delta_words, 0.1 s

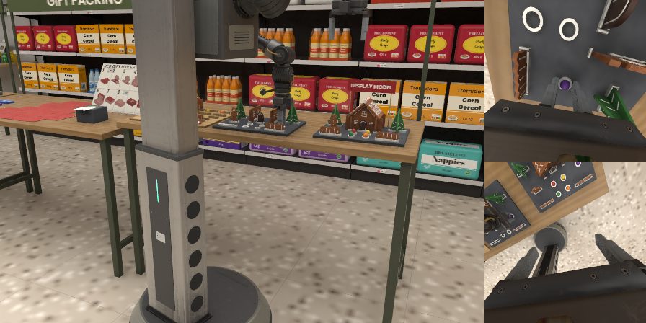R 366 37 1540, 0 100 0, 76 0 -65, 110. L 169 403 1794, 0 100 0, 42 0 91, 26. Base. Camera 1285, 0 31 95, 100 0 0

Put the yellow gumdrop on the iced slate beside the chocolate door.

R right 0 L right 0 open 5 B500500500
